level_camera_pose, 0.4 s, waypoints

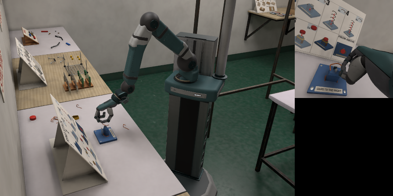R -224 843 1279, -11 94 -33, -99 -14 -9, 0, tips 18 40 106, 19 52 108, 7 44 63. Base. Camera 916, 1 47 88, 100 -2 0
R444711570489594467401486491000t500500500i500500500m500500500 B500500500

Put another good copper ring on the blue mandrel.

R445714570493592461400492501000t502509495i503490494
